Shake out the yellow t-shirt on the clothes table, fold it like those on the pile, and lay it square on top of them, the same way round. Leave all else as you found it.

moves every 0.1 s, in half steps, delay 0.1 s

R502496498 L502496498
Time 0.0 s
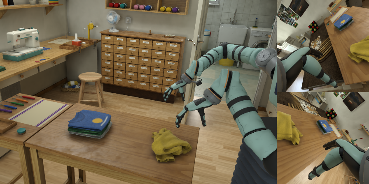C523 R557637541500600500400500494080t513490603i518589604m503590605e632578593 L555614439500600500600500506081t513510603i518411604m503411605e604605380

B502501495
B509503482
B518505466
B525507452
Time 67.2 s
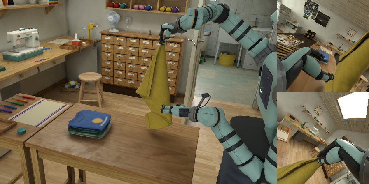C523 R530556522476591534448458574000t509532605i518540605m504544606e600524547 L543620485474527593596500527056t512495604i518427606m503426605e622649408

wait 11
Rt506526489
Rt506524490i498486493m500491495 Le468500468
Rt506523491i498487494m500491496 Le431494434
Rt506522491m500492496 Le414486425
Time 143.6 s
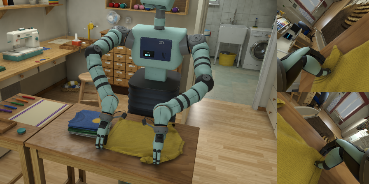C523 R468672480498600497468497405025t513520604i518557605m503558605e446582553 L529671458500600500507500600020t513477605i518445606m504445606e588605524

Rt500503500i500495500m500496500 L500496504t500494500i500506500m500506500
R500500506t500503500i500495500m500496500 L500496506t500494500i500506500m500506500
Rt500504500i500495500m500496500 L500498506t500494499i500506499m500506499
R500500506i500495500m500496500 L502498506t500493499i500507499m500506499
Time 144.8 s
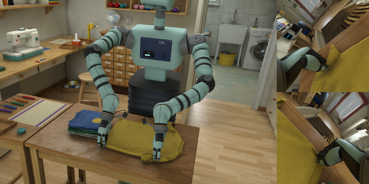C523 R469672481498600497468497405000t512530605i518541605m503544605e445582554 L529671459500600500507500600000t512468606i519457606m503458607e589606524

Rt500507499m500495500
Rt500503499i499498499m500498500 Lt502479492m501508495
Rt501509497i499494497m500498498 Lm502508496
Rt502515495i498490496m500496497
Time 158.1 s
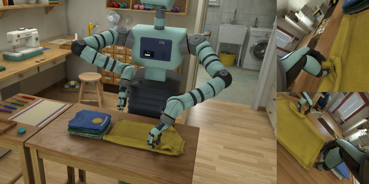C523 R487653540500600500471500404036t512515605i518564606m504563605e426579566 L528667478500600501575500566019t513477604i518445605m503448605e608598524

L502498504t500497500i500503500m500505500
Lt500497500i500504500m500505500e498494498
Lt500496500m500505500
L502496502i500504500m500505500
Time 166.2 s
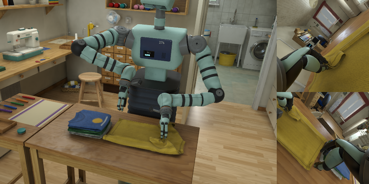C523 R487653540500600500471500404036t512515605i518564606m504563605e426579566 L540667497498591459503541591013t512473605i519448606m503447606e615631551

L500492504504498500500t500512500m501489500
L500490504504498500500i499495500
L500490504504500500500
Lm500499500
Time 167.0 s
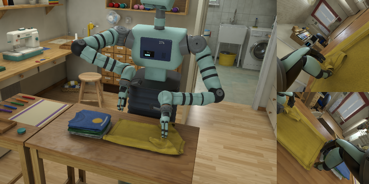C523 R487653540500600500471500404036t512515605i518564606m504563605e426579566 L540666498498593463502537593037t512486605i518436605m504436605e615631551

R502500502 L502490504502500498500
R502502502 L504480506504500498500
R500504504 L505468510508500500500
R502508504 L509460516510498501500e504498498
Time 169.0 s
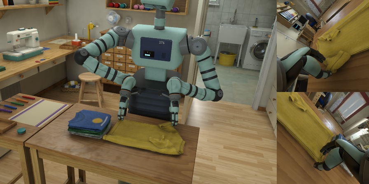C523 R488669544500600500471500404036t512515605i518564606m504563605e428592567 L555664527500600500491500600037t512486605i518436605m504436605e622639573

L500498502
R502498502
hold
R500500502 L500500502
R500504502498500502500 L500504502e502496492
R500508502 L500508502e504494492
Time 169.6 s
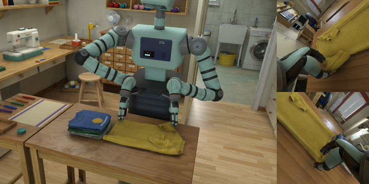C523 R488670544499600499471499404036t512515605i518564606m504563605e429593567 L555665527500600500491500600037t512486605i518436605m504436605e622639572

R500508502 L500510502e504496496
R500506502498500500500 L502510502e504496498
R502506502496500500500e497518510 L502508502e502498498
Re497516510 Le500498498
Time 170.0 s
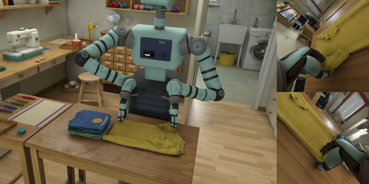C523 R488672544499600498471498404036t512515605i518564606m504563605e429595568 L555668527500600500491500600037t512486605i518436605m504436605e623638572

hold
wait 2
R498500500t500506500i500494500m500495500 L500498500t500495500i500505500m500505500
R496500498
R496500498i500494500 Lt500495500i500505500m500505500
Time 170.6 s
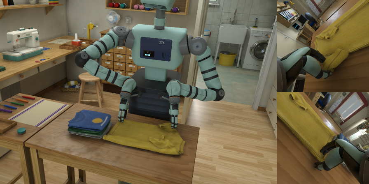C523 R488672543499600497471497404032t513517605i518561606m504561605e428595568 L555668527500600500491500600032t513483605i518439605m504439605e623638572

R498500498t500505500i500494500m500496501 Lt500495500i500505500m500505500
Rt500505500i500494500m500496501 Lt500495500i500505500m500505500
R500500500t500505500i500493500m500495500 Lt500495500i500505500m500505500
R500500500502500500500t500505500i500493500m500494500 Lt500495500i500505500m500506500
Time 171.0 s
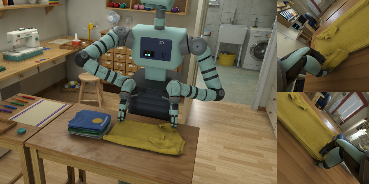C523 R487672543499600497471497404020t513523605i518555606m504556606e428595568 L555668527500600500491500600020t513478605i517445605m504445605e623638572

R500500500t500505500i500492500m500494500 Lt500495500i500505500m500505500
R500500500t500505500i500492499m500495500 Lt500495500i500506500m500506500
R500502500t500505500i500491499m500494500 L500498500t500494500i500506500m500506500
R500502500t500505500i500492499m500494500 Lt500494500i500506500m500506500
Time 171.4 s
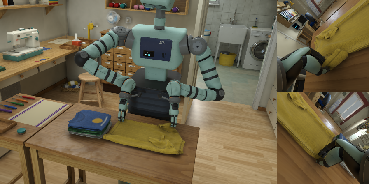C523 R487672542499600498471497404007t513528605i518547606m504549605e428595568 L555668527500600500491500600009t513472605i518451606m504452606e623638572

R500500500t500506500i500493499m500495500 Lt500494500i500506500m500506500
Rt500506500i500493498m500494500 Lt500494500i500507499m500506500
R500500500t500507499m500495500 Lt500492499i500508498m500506499
Rt500505499m500495500 Li500504499m500502499
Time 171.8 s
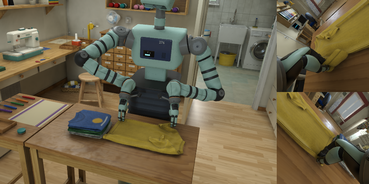C523 R487672541499600498471498404000t512531606i519542606m504543606e428594568 L555668527500600500491500600001t512470606i518455606m504457607e623638572

R500498502t501509497i499495498m500498499 Lt501488496i499507497m500505497
Rt501515496i498492497m500497498 Lt501483494i499510496m500506496
Rt502519494i498489496m500495497 Lt502481493i498513495m500507496
hold
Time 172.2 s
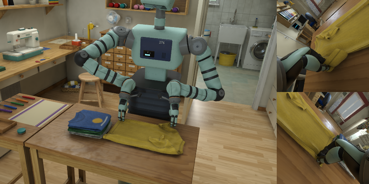C523 R487672541499600498471498404000t512532606i518542606m503542606e428594568 L555668527500600500491500600000t513469606i519456606m503458606e623638572

Lm501507497
Rt501518494
hold
L500496502
R500496502 L498494500502500500500
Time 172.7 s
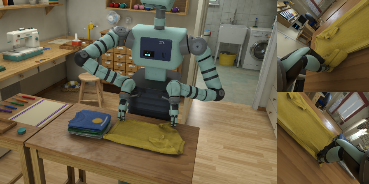C523 R487672541499600498471498404000t512533606i520542605m503541606e428594568 L555668527500600500491500600000t511469606i516456606m503458606e623638572

R500494500 L498490500
R500492500502500500500 L496486498502504500500
R500488500504500498500 L496482496502506500500
R500484498504500498500 L496478494504506500500
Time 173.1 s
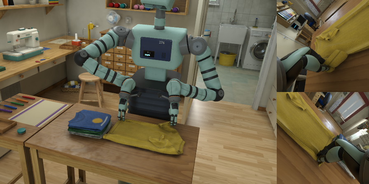C523 R487671541500600500471500404000t512533606i520542605m503542606e428593568 L554666526500600502494498600000t512469606i516456606m503458606e622638571

R498484496504500498500 L492474492504506500500
R496482492506500498500 L491472489504508500500
R496482492508500498500 L491472488506510500500e491494476
R497482490508500498500 L491474484506512500500
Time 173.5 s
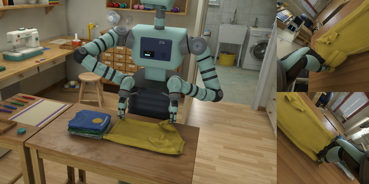C523 R486667540501600504471504404000t512534606i520542605m503542606e427589567 L552660524500600506500494600000t512469606i516456606m503458606e620638567

R497482488508500496500 L491476480506512500500
R497484486508500496500 L489476477508512500500
R495484484506500498500 L487478475508512500500
R493486482506500498500 L489482473508514498500
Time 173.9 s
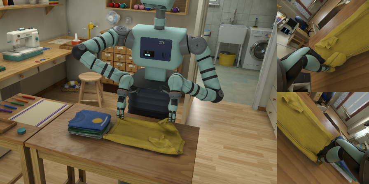C523 R486664536503599510471511405000t512534606i520542605m503542606e426584567 L550656518501599511509489599000t512469606i516456606m503458606e617636561

R493488480508500498500e500476494 L489484471508514498500
R493490480508500496500e502478494 L489488471506512500500
R493492482508500496500 L489492471506512500500
R495496482508500498500 L489496471508514498500
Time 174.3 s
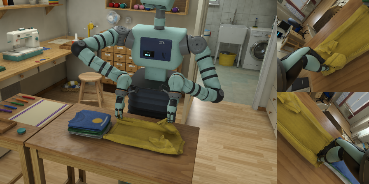C523 R484663532505598517472517406000t512534606i520542605m503542606e426580566 L548654512503598517519483597000t512469606i516456606m503459606e615633554

R495498480506500498500 L487500473508514498500
R493500480506500498500 L489504473506514498500
R493500480506500498500 L489506473506514498500
R493502480506500496500 L489508473506512498500
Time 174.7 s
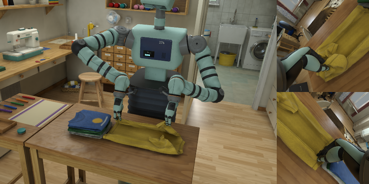C523 R483663527506597522472523407000t512534606i520542605m503542606e427579565 L545655505507597523529476593000t512469606i516456606m503459606e613630548

R493504480508500496500 L489510473506512498500
R493506480508500498500 L489514473506512498500
R493506480506500498500 L489514475506510498500
R495508482504500498500 L491516478506508498500
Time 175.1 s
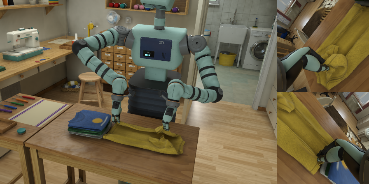C523 R481665522508596528473529408000t512534606i520542605m503542606e428579564 L543659499511596527536471588000t512469606i516456606m503459606e609628544

R495510486504500498500 L493518480504508498500
R497510488504500498500 L493518484502506498500
R497510488 L493518488502506498500
R497508490502500500500 L495516490
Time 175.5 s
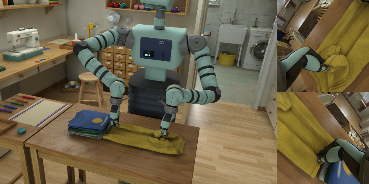C523 R480668519509595531473532409000t512534606i520542605m503542606e429581563 L541663495514594530540467585000t512469606i516456606m503459606e606627542

R498506494 L496512492502502500500
R498504496502500498500 L498506494502502500500
R498502498 L498504496500502500500
hold
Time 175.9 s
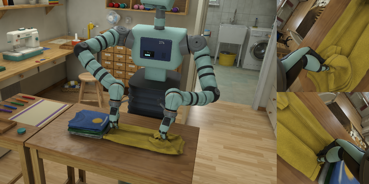C523 R480670517510594533473534410000t512534606i520542605m503542606e430582563 L541666493515594531542466584000t512469606i516456606m503459606e604627542

R500498502
L500496502500500500500
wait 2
L502496500
R500496500 L502496496
R498496498 L502498492
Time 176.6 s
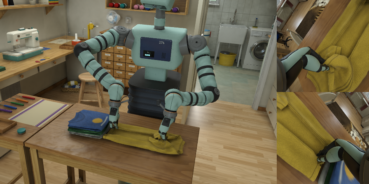C523 R480670517510594533473534410000t512534606i520542605m503542606e430582563 L541666493515594531542466584000t512469606i516456606m503459606e604626541

R498498496 L503498488500498500500
R498498496 L503498486
R498498496500502502500 L501496486
R498498496 L501496486500498500500
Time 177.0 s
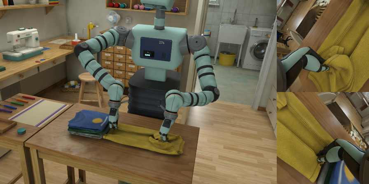C523 R479670516510594533473534410000t512534606i520542605m503542606e430582562 L541666490515594531541465584000t512469606i516456606m503459606e603625540

R498498496 L503496488
R498496498 L503498490498498500500
L500498494
hold
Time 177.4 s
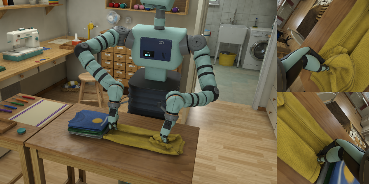C523 R479670515510594533472534410000t512534606i520542605m503542606e431582562 L541666487514594531540466585000t512469606i516456606m503459606e602625539

hold
R500498500 L502496502
hold
hold
hold
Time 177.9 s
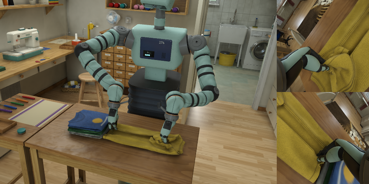C523 R479670514510594532472534410000t512534606i520542605m503542606e431582562 L541666487514594531540466585000t512469606i516456606m503459606e602625539

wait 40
R500496502 L500496502m501505497
R500494502t501509497i497496498m501502499 L500494500t501489496i501504498m501499498
R500492502t501493499i499510501m501513500 L500492500t501505499i502488502m500485501
R500492500498500500500t501481499i499521500m501523501 L500492500498500500500t500516499i502481500m500481501
R500490500t501479499i500522500m500518500 L500490500t500519499i501481499m500480499
R500490500498500500500t500485499i499515499m500511499 L500490502498500502500t500514499i500488498m500488498
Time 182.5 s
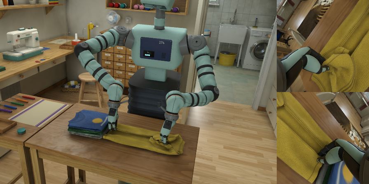C523 R479669514510594532472533410020t513524605i519555606m503558606e430582562 L541665486514594530540466585021t513477605i518443607m503444607e602624539

R500490500 L500490502498500502500t500506500i500495499m500495499
R500492500498498500500t500498500i499501500 L500492500498500500500
R500492502 L500492500498500500500
R500494502498500500500
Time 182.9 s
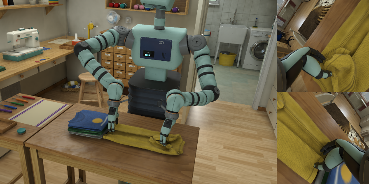C523 R479667514509595531473532409038t513514604i518565605m503564605e430581563 L541664486514595529540468586039t513487605i518435605m503436605e603624539

hold
hold
R502488502498500502500 L500490500498500500500
R502480502496498502500 L500480500
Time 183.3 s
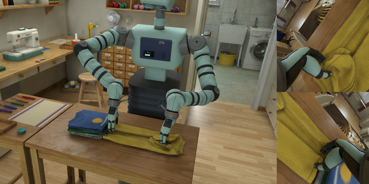C523 R478667514509595530473531409038t513514605i518565606m503564605e430580563 L541664486514595529540468586039t513487605i518435605m503436605e603624539

R502470504494496502500 L498470500498502502500
R504460504494494502500 L496462500
R504452506492494504500 L492456500496502502500
R506448506488492503500e492466504 L488452499496504502500
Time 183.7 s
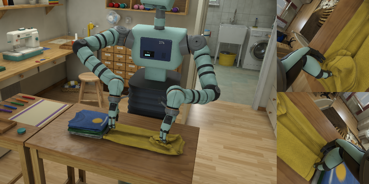C523 R479660514507596526475526407038t513514605i518565606m503564605e428575564 L540657485513595527541470586039t513487605i518435605m503436605e603622537

R504450508488490503500 L482454499496506502500
R503454510488488501500 L478458499498510502500
R503456510486486499500 L472460501498512502500
R503460512486484499500 L466462502498512502500
